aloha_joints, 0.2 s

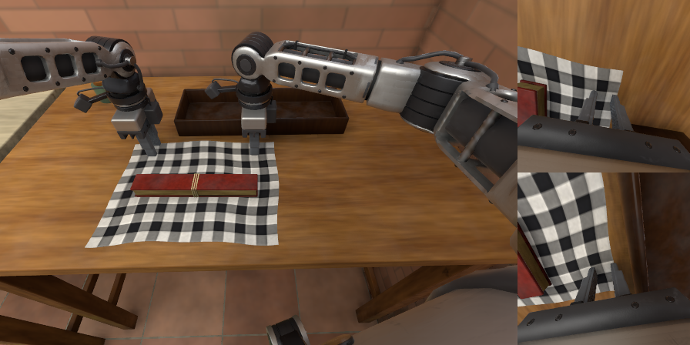R joints 72 30 -78 81 75 -90 -22, 509 -150 13, 0 0 -100, 95 -32 0, 26. L joints 95 3 -127 45 -58 69 -74, 582 77 13, 0 -1 -100, 95 -32 1, 25. Torso joints 346. Base. Head -19 50. Camera 112 -25 414, 60 -21 -77, -32 -95 0
[1.661, 0.044, -2.220, 0.782, -1.019, 1.198, -1.295, 0.23, 1.263, 0.531, -1.356, 1.416, 1.301, -1.577, -0.385, 0.23, 0.346, 0.000, 0.000, 0.000, -0.329, 0.881]

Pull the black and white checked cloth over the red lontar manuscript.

[1.666, 0.055, -2.223, 0.811, -1.022, 1.187, -1.281, 0.18, 1.261, 0.529, -1.361, 1.425, 1.296, -1.582, -0.373, 0.18, 0.346, 0.000, 0.000, 0.000, -0.329, 0.880]
